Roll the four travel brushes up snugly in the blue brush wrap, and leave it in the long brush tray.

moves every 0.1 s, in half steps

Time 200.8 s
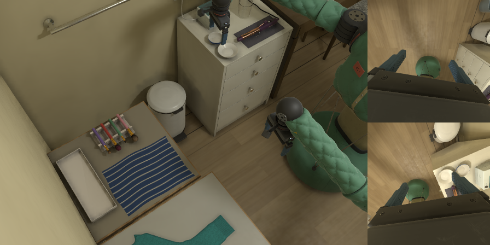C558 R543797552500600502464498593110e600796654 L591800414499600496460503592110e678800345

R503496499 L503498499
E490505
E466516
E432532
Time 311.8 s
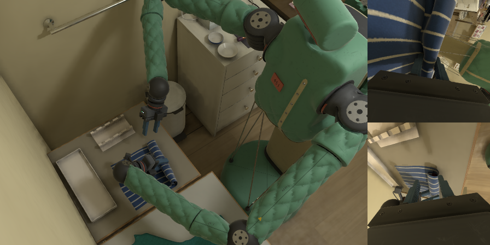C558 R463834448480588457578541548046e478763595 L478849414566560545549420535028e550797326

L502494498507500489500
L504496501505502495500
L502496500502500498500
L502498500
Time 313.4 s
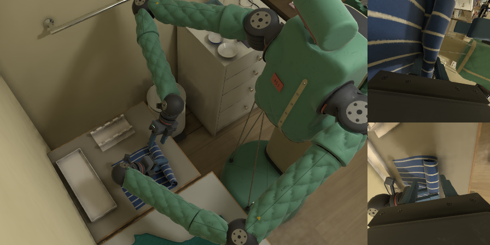C558 R470836435465589471576545546055e465771574 L478849415569556546545417532028e549799328

R518506455508506510500
R519508451505504507500e471522422
R519512453
R515516460502500500504
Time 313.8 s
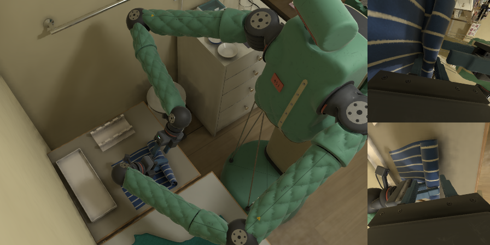C558 R474839425460588475575547546055e459776558 L478849415569556546545417532028e549799328

R506522475
R497526487
R491526494
R493520496500500502497
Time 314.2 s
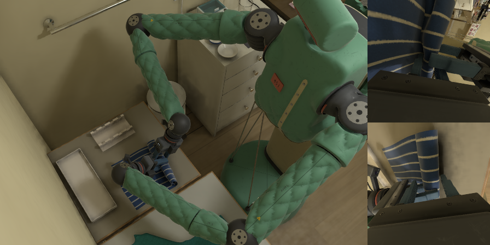C558 R473845422461588475575547546059e458780553 L478849415569556546545417532028e549799328

R497510497
R500502498500500500500
hold
R502498500500500500497
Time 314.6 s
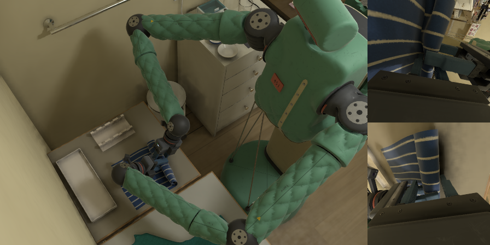C558 R472846422460588475575547546056e458781553 L478849415569556546545417532028e549799328

hold
R502498500500500500497
hold
R504498501500500500497 L502496498500500500508
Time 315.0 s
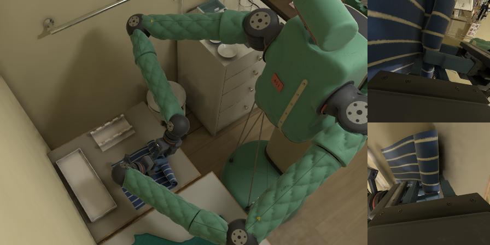C558 R472846422460588475575547546047e458781553 L478849415569556546545417532028e549799328

hold
R504496499500500500497
R504496499
R504498499500500500497
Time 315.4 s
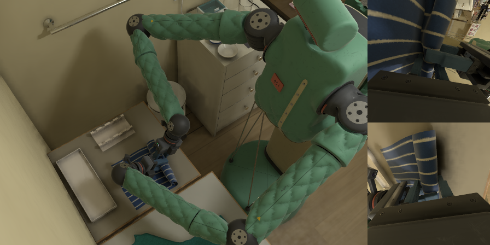C558 R472846422461588475575547546044e458781554 L478849414569556546545417532028e549799328

hold
R502498498500500502497
hold
R504496501500500500497
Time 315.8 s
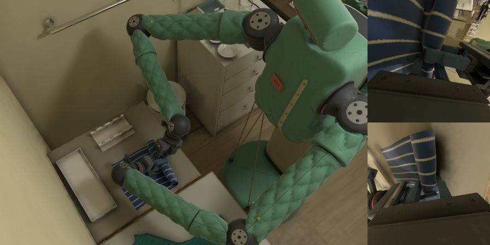C558 R472847422460588475575547546035e458781553 L478849414569556546545417532028e549799328

hold
R502498500500500500497
hold
R502496498
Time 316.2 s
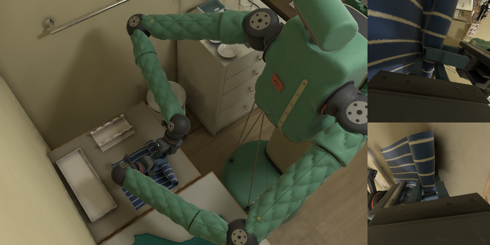C558 R472847422460588475575547546032e458781554 L478849414569556546545417532028e549799328

R502496498
hold
hold
R502496498500500500497
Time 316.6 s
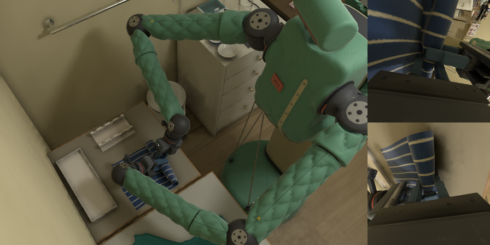C558 R472847422461588475575547546032e458781554 L478849414569556546545417532028e549799328

hold
hold
R502498500500500500497
hold
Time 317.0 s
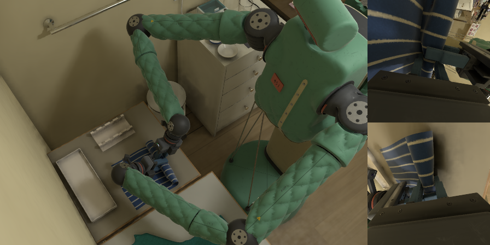C558 R472847422461588475575547546028e458781554 L478849414569556546545417532028e549799328

hold
R502496498502500502497
hold
R502496498500500500500
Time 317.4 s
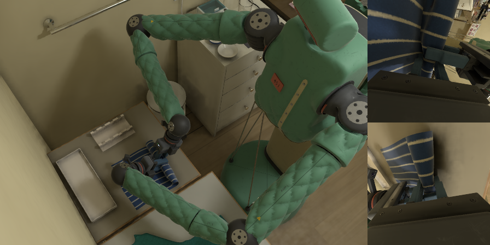C558 R472847422460588475575547546027e458781553 L478849414569556546545417532028e549799328

hold
hold
L504498501
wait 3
L504496501500500500514
R502494498 L506496501500500500511
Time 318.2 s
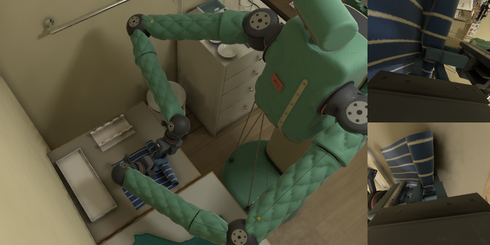C558 R472847422461588475575547546027e458781553 L478849414569555546545417532028e549799328

R504492499 L506496501
L506494501500500500512
R502496498
L500496498
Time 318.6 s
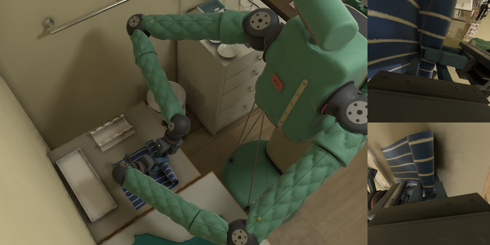C558 R473846422461588475575547546027e458781553 L479849415569555546545417532040e550799328

L491490494e485488511
L480484487e477470511
L473476482500500500505e475468513
L476474478500500502500e481478512
